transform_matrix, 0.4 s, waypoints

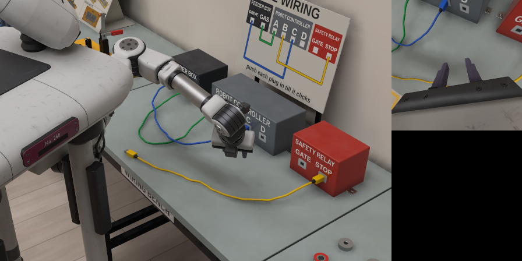R 640 -228 102, 55 17 -82, 31 -95 0, 40. Base. Camera -581 -849 1049, 72 44 -54, 53 -85 0
matrix: 0.779 0.308 0.546 0.640 0.255 -0.951 0.174 -0.228 0.573 0.004 -0.819 0.102; gripper: 0.040
base: 0.000 0.000 0.000

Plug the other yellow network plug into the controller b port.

matrix: 0.595 0.691 0.409 0.609 0.566 -0.722 0.397 -0.093 0.570 -0.005 -0.822 0.098
